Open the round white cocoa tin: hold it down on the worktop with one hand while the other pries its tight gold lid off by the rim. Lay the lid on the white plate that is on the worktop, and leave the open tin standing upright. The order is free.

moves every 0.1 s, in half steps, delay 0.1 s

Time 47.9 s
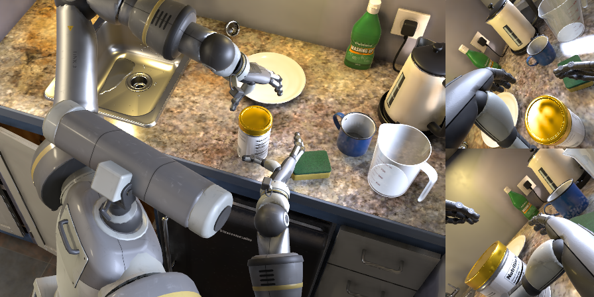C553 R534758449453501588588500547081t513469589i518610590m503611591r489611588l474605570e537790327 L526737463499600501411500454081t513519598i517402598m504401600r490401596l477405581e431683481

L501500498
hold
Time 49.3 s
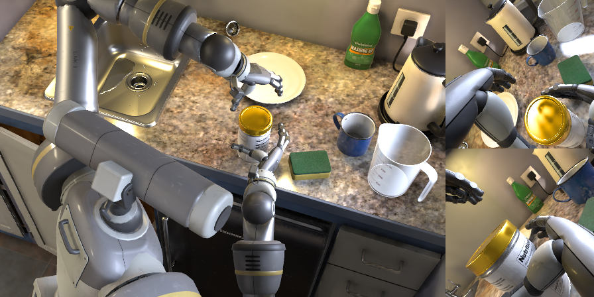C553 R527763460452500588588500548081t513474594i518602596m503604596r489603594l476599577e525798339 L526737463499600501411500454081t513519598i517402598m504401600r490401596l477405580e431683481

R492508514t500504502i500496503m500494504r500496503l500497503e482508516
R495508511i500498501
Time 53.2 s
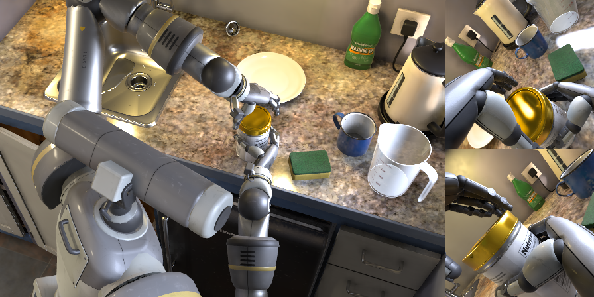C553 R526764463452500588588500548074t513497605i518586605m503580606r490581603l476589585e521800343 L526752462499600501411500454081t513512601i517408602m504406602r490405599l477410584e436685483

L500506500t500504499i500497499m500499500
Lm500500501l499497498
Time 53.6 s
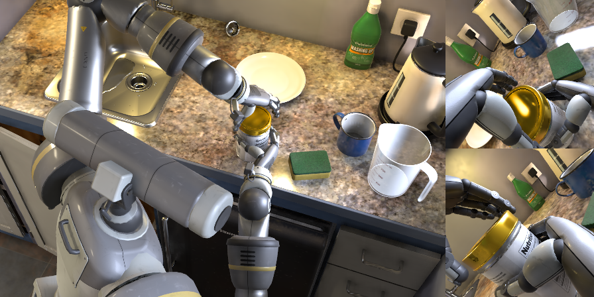C553 R526764463452500588588500548074t513497605i518586605m503580606r490581603l476589585e521800343 L527753462499600501411500454081t512514601i517406601m504405602r490405599l476409583e436686483

Lt500496502i500504502m500504502r500505503l500507505
Ri499480503 Li500506503m500505503l500506504
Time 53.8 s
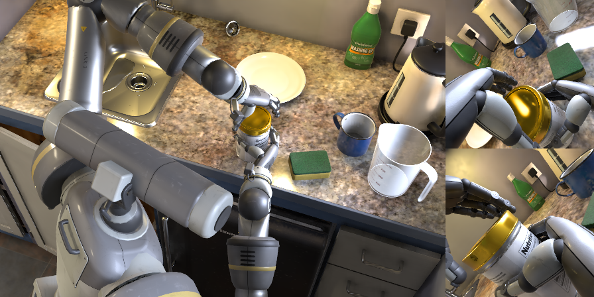C553 R526764463452500588588500548074t513497605i518586605m503580606r490581603l476589585e521800343 L526753462499600501411500454081t512515601i517405602m504405602r490405600l476410584e436686483

Lt500496502i500508503r500506502l500502501
Lt500497502i500505502m500505501r500506501l500501501
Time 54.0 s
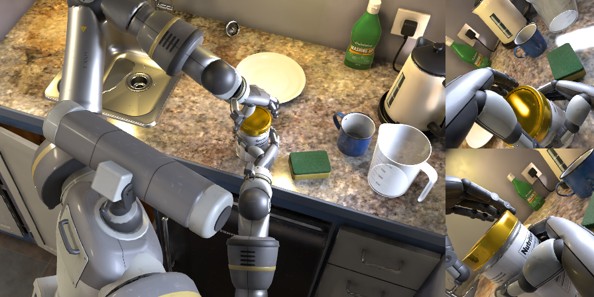C553 R526764463452500588588500548074t512496605i518586605m503580606r490581603l476589585e521800343 L527753462499600501411500454081t513512602i517410604m504409605r490409602l476414587e436686483

Lm500506500r500505500l500503501
Ri499480503m501488498r501496500 Lt500497501i500504500r499505500l500504502
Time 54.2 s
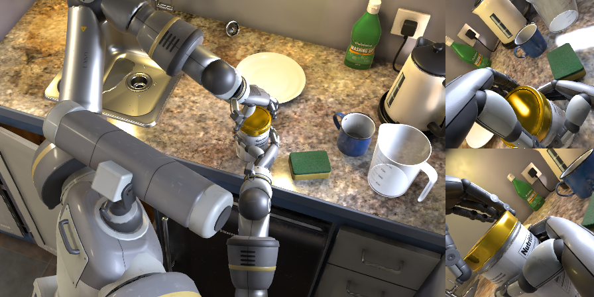C553 R526764463452500588588500548074t512496604i518586605m503579606r489580603l476589585e521800343 L527753462499600501411500454081t512511603i517413605m504411605r490412602l477415587e436686483

Lt500501500i500501500m500505500r499505500l500502501
Lt500495502i500503501m500502501r500505500l500499500
Lt500479504i500509503m500506501l500501500
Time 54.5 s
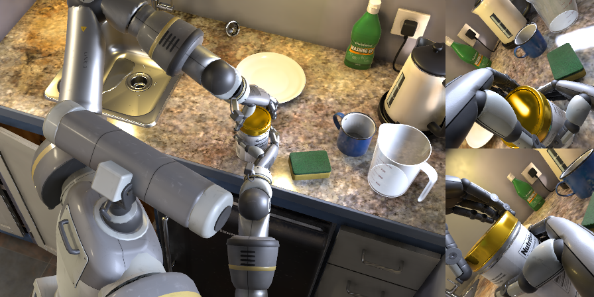C553 R526764463452500588588500548074t512496604i518586605m504579606r490580603l476589585e521800343 L527753462499600501411500454081t513511603i517415605m504414605r489416602l477418589e436686483

Lt501463503i500518503m500509501l500502501
Lt501459501i500522502m500511500r500506501
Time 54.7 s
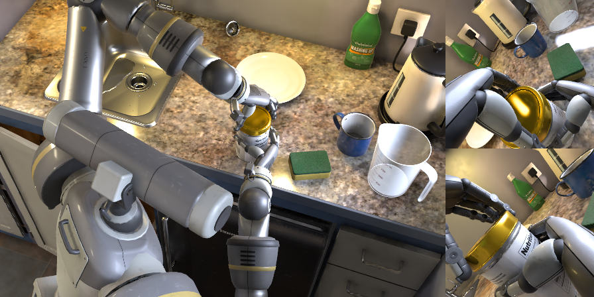C553 R526764463452500588588500548074t512496604i518586605m504579606r490581603l476589585e521800343 L527753462499600501411500454081t513510603i517415605m504415605r489418602l477417588e436686483

Lt501458501i499522502m500514500
Li499523501r500507501l500502501
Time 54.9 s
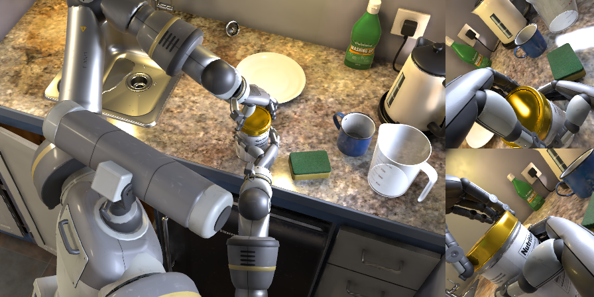C553 R526764463452500588588500548074t512496604i518586605m504579606r490581603l476589585e521800343 L526753462499600501411500454080t513508604i518416606m504415605r489418602l477418589e436685483

Lt500459500l500502501
Li500521501r501506500
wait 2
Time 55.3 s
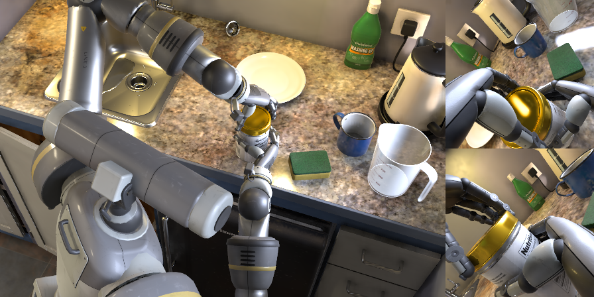C553 R526764463452500588588500548074t513496604i518586605m504579606r490580603l476589585e521800343 L526753462499600501411499454079t514508604i518417605m504415605r489419602l477421590e436685483

hold
R500502500
hold
R498504499 L501500503501500498500t499459501r501507501
L501500503502500496500
R500506500 L500498500
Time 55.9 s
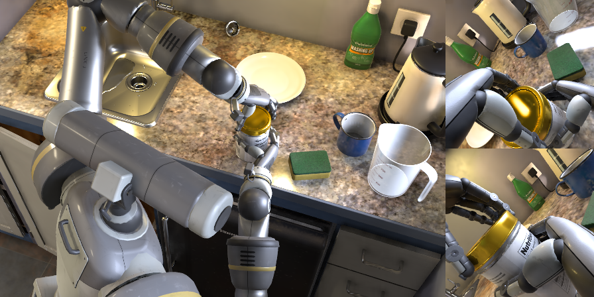C553 R525765463452500588588500548074t513496604i518586605m504579606r490581603l476589585e521800343 L526753462499600501411500454079t514508604i518417605m504416605r490419602l477421590e436685483

L500498500502500496500
L502496501502500495500
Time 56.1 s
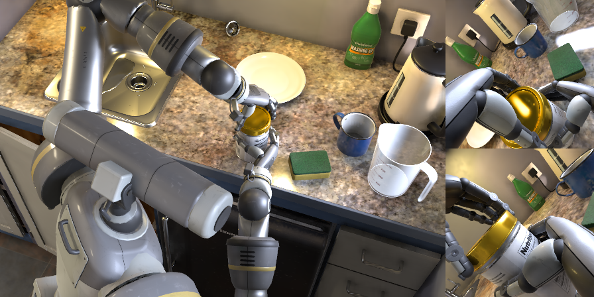C553 R525765463452500588588500548074t513496604i518586605m504579606r490581603l476589585e520800343 L526753462500600501411500454079t513508604i518417605m504416606r490419602l477421590e436686483

L500494500503500493500
L500494500503500493500t498458501r500505500
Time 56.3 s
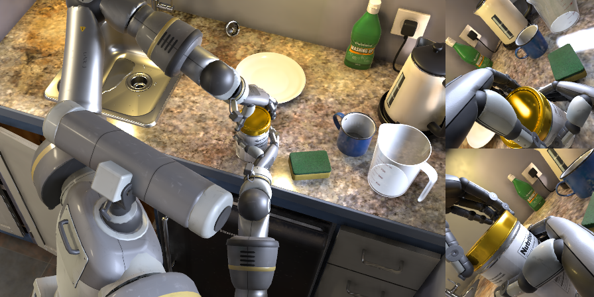C553 R525765463452500588588499548074t513496604i518586605m504579606r490581603l476589585e520800343 L526753462501600502411502454079t513509604i518418606m504416606r490419602l477421590e436686483

L502492501503500493500
L503490503503502493500
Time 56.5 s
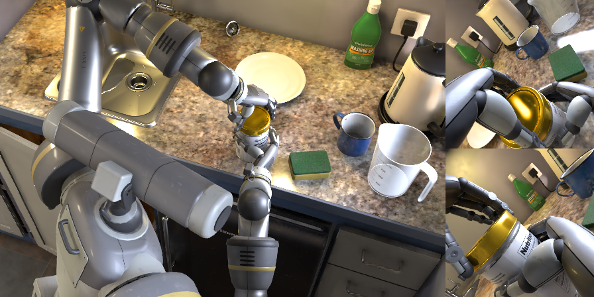C553 R525764463452500588588499548074t513496604i519586605m504579606r491581603l476589585e520800343 L526752462502600502411503454079t513509604i518418606m504416606r489419602l477421590e435686484

L501490503503502493500
L502490501505500494500
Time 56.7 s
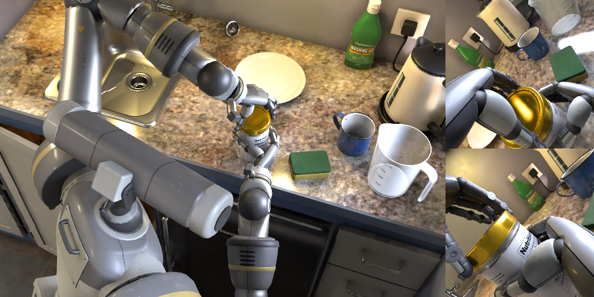C553 R525764463452500588588499548074t513496604i519586605m504579606r491581603l476589585e520800343 L526752462504600503411505454079t513509604i518418606m504416606r489419602l477421590e435686484

Rt501540498i497482503m499488499r499495500 L502490501505500494500i499520501r501506500
hold
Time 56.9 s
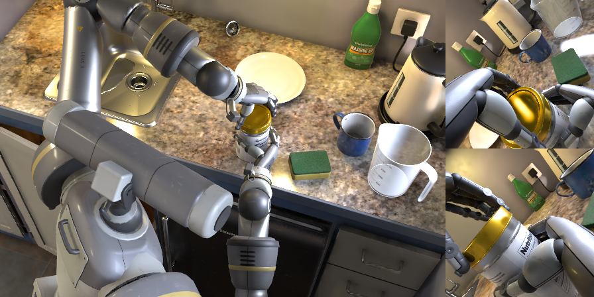C553 R526765463453500588588499547074t514496604i518586605m504579606r490581603l476589585e521800343 L527751462506600505411507454079t512508604i518418606m504416606r489419602l477421590e434686484

L501502503
hold
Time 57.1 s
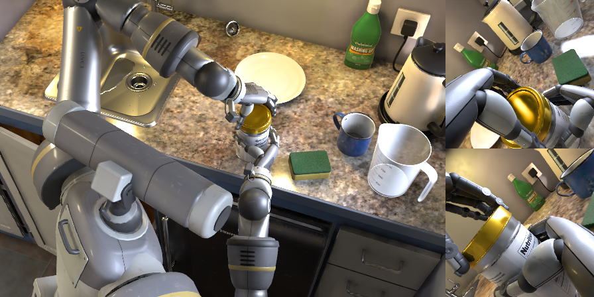C553 R526765463452500588588499548074t514496604i518586605m503579606r490580603l476589585e520800343 L527751462507600505411508454079t512508604i518418605m504416606r489419602l477421590e434686484

hold
L499498502
Rt500540498i499482503r500494500 L499496502
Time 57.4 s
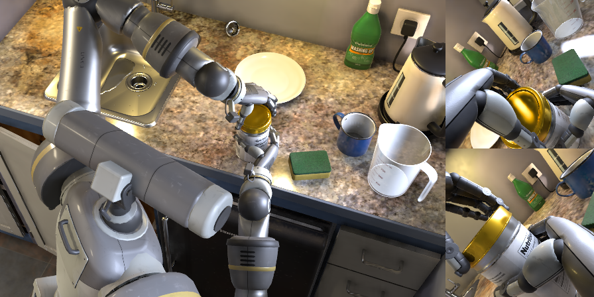C553 R526765463452500588588499548074t514496604i517586605m503579606r490580603l476589585e520800343 L527751462507600505411508454079t512509604i518418606m504416606r489419602l477421590e434686484

L502492501499500502500
L502488501498500504500
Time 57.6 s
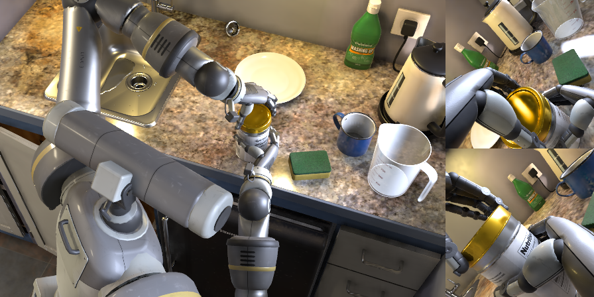C553 R526765463452500588588499548074t514496604i518586605m503579606r490580602l476589585e520800343 L526750462507600505411508454079t512508604i518418605m504416606r489419602l477421590e434686484

L499486502498500504500
L499484502498500504500t499459501r501507501
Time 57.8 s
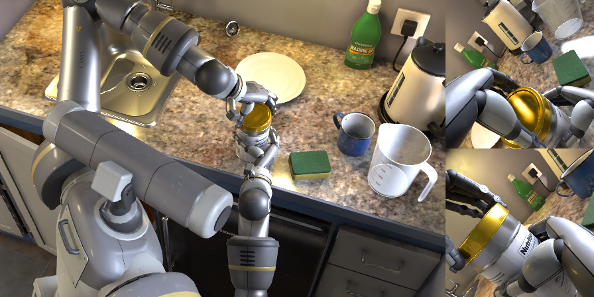C553 R526765463452500588588499548074t514496604i518586605m503579606r490580602l476589585e520800343 L527749462506600504411507454079t512508604i518418605m504416606r489419602l477421590e434685483

L501484503498500504500
Rt499540498 L502484501496500505500
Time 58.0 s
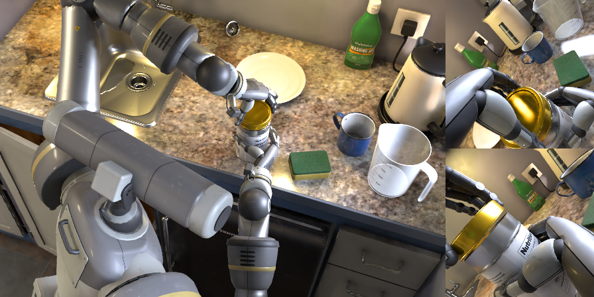C553 R525765463452500588588499548074t514496604i518586605m503579606r490580602l476589585e520800343 L526747462504600504411506454079t512508604i518418605m504416606r489419602l477421590e433685483

L500484500
L499482502498500504500
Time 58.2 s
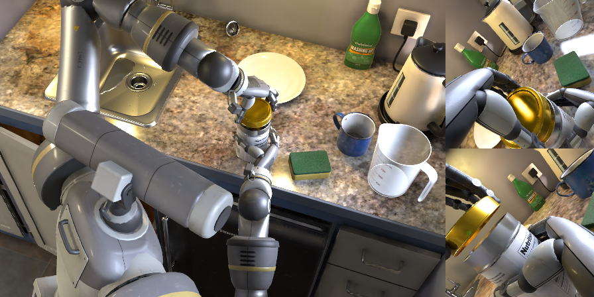C553 R525765463452500588588499548074t514496604i518586605m503579606r490580602l476589585e520800343 L526745462503600502411503454079t512508604i518418605m504416606r489419602l477421590e433684482

L499484502498500504500
L500488500498500504500t501459501i498520501
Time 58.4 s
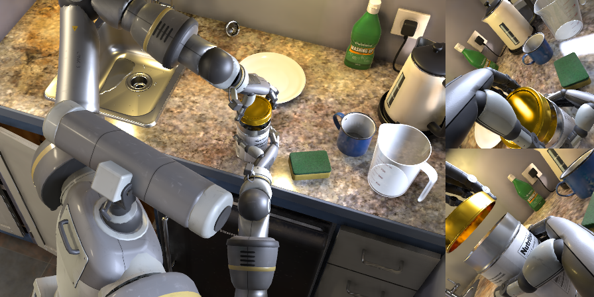C553 R525765463452500588588499548074t513496604i518586605m503579606r490580602l476589585e520800343 L526743462502600502411502454079t512508604i518418605m504416606r489419602l477421590e433683482

L500492500
L502494501
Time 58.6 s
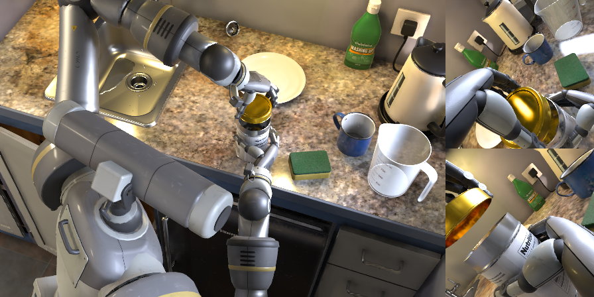C553 R525765463452500588588499548074t513496604i518586605m503579606r490580602l476589585e520800343 L526742462500600501411501454079t512508604i518418605m504416606r489419602l477421590e433683482

Rt498540497r501494501 L502498501499500502500
hold
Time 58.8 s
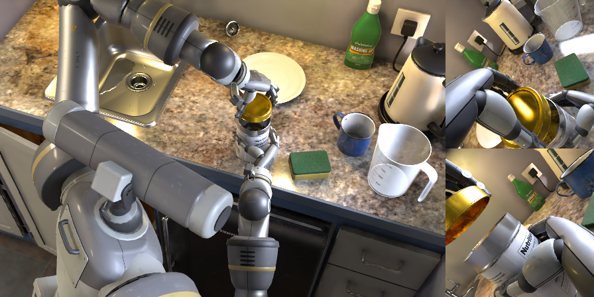C553 R525765463452500588588499548074t513496604i518586605m503579606r490580602l476589585e520800343 L526741462500600501411500454079t512508604i517418605m503416606r489419602l477421590e433682481

hold
L500500500
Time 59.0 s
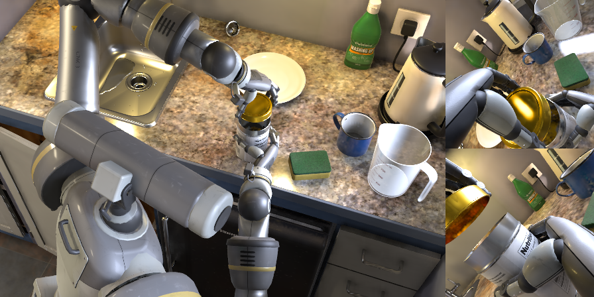C553 R525765463452500588588499548074t513496604i518586605m503579606r490580603l476589585e520800343 L526741462499600500411499454079t512508604i517418605m503416606r489419602l477421590e433682481

Rr500495500
L503500503
L505500509e501510507
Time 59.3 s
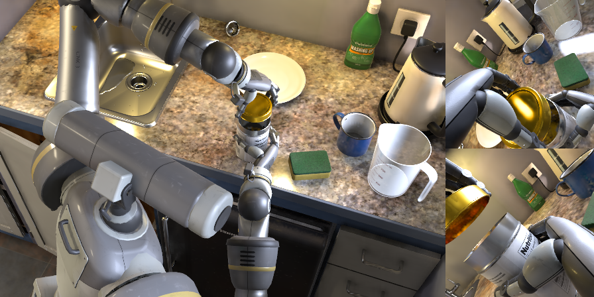C553 R525765463452500588588499548074t513496604i518586605m503579606r490580603l476589585e520800343 L526741462499600500411499454079t512508604i517418605m503416606r489419602l477421590e433682481

L505500518e499512508
L506500527
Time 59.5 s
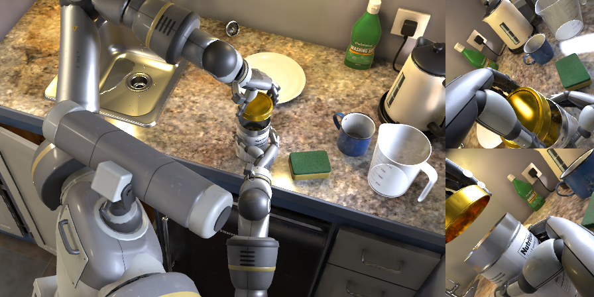C553 R525765463452500588588499548074t513496604i518586605m503579606r490580603l476589585e520800343 L527741463499600500411500454079t512508604i517418605m503416606r489419602l477421590e433683482

L507500534
L510504542
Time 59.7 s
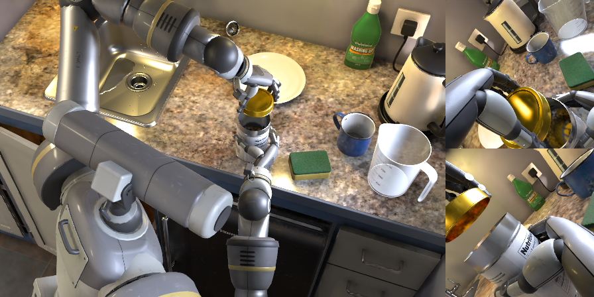C553 R525765463452500588588500548074t513496604i518586605m503579606r490580603l476589585e520800343 L527741467499600500411499454079t512508604i517418605m503416606r489419602l477421590e433684482

L510504546
L511502549
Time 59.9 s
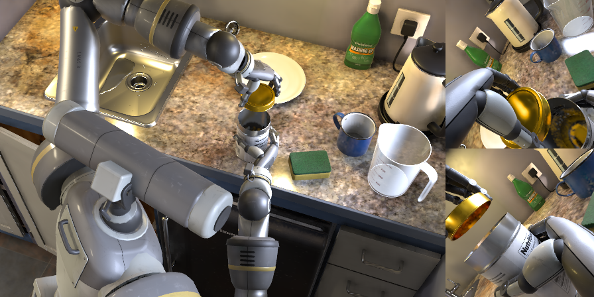C553 R525765463452500588588500548074t513496604i518586605m503579606r490580603l476589585e520800343 L529742471499600500411499454079t512508604i517418605m503416606r489419602l477421590e432686483

L512504551
Rt497539498i499483503m501488499 L513506554
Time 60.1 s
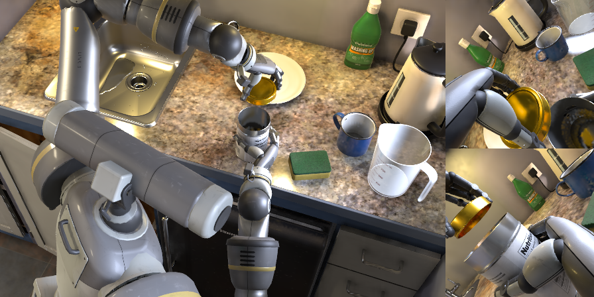C553 R525765463452500588588500548074t513496604i518586605m503579606r490580603l476589585e520800343 L530742477499600500411499454079t512508604i517418605m503416606r489419602l477421590e432687484

L514508557
L514510557
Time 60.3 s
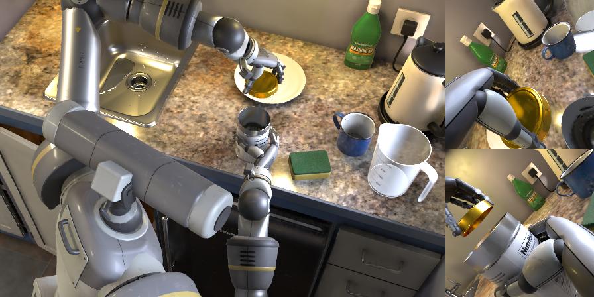C553 R525765463452500588588500548074t513496604i518586605m504579606r490580603l476589585e520800343 L531742483499600500411499454079t512508604i517418605m503416606r489419602l477421590e432689485

L514514557
L514516557
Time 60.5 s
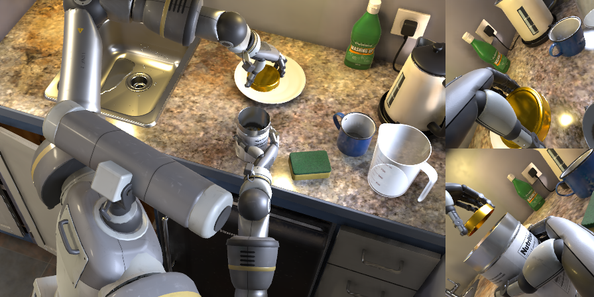C553 R525765463452500588588500548074t513496604i518586605m504579606r490580603l476589585e520800343 L533744489499600500411499454079t512508604i517418605m503416606r489419602l477421590e433690486

L516516557
L516518553
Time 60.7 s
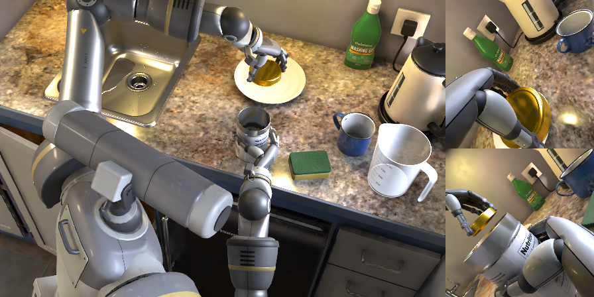C553 R525765463452500588588500548074t513496604i518586605m504579606r490580603l476589585e520800343 L534746496499600500411499454079t512508604i517418605m503416606r489419602l477421590e434692487

L515524550
L514526548
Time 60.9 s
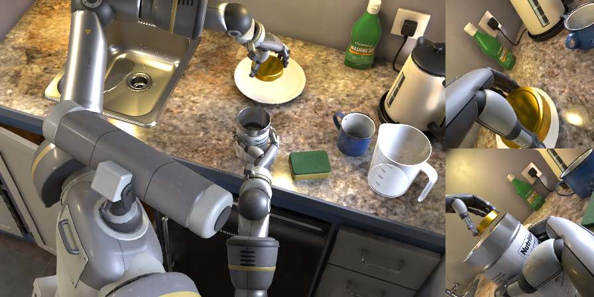C553 R525765463452500588588500548074t513496604i518586605m504579606r490580603l476589585e520800343 L536748502499600500411499454079t512508604i517418605m503416606r489419602l477421590e436693488

L511528544
L511530540
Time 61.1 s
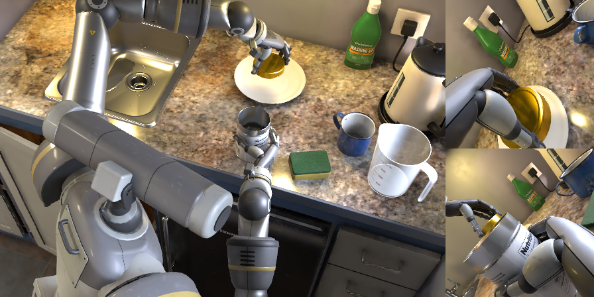C553 R525765463452500588588500548074t513495604i518586605m504579606r490580603l476589585e520800343 L537751507499600500411499454079t512508604i517418605m503416606r489419602l477421590e438695488

L510532537
L509534535
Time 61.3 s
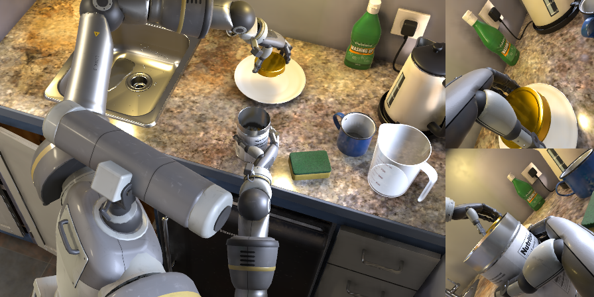C553 R525765463452500588588500548074t513496604i518586605m504579606r490580603l476589585e520800343 L538754511499600500411499454079t512508604i517418605m503416606r489419602l477421590e440697489

L507536529
L506536527t500460501r502507501
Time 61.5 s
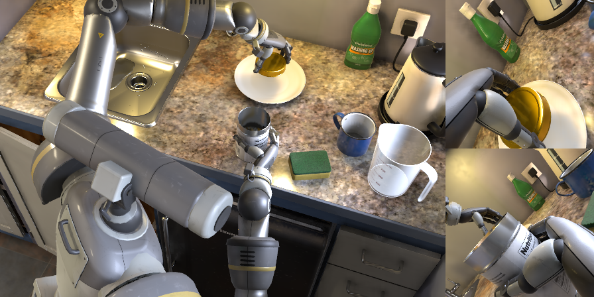C553 R525765463452500588588500548074t513496604i518586605m504579606r490580603l476589585e520800343 L539758515499600500411499454079t512508604i517418605m503416606r489419602l477421590e442698490

L505536522
L505538518
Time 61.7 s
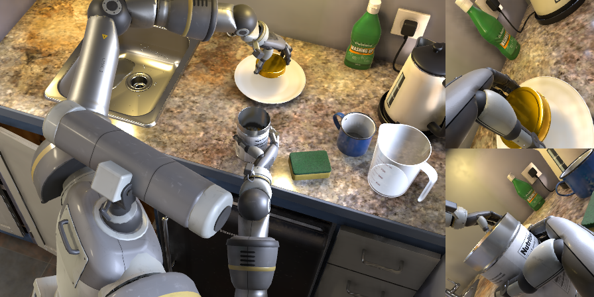C553 R525765463452500588588500548074t513496604i518586605m504579606r490580603l476589585e520800343 L539762518499600500411499454079t512508604i517418605m503416606r489419602l477421590e443700490

L504538515
L503534512
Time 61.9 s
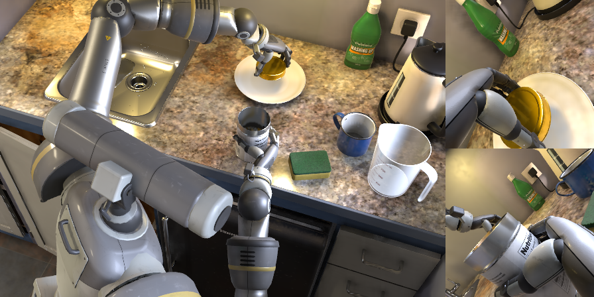C553 R525765463452500588588500548074t513496604i518586605m504579606r490580603l476589585e520800343 L540766519499600500411499454079t512508604i517418605m503416606r489419603l477421590e445702491

L503532508
L502532505
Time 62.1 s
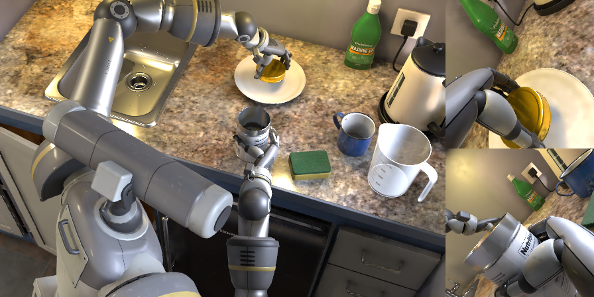C553 R525765463452500588588500548074t513496604i518586605m504579606r490580603l476589585e520800343 L540770521499600500411499454079t512508604i517418605m503416606r489419603l477421590e446704491

L500530504
L499526502
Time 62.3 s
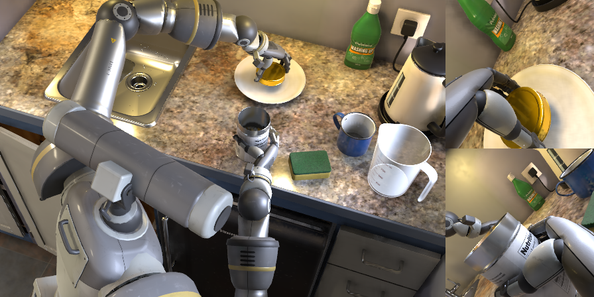C553 R525765463452500588588500548074t513496604i518586605m504579606r490580603l476589585e520800343 L540773521499600500411499454079t512508604i517418605m503416606r489419603l477421590e447705491

L501522503
L501518503
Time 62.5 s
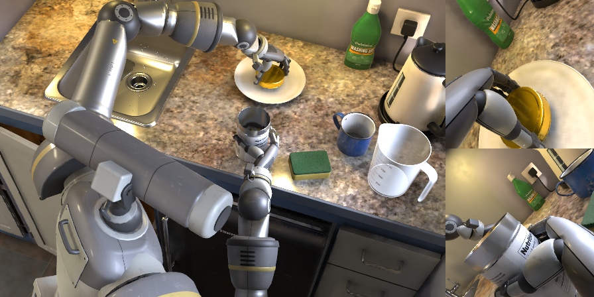C553 R525765463452500588588500548074t513496604i518586605m504579606r490580603l476589585e520800343 L540776521499600500411499454079t512508604i517418605m503416606r489419603l477421590e448706491

L499512502
L500508500
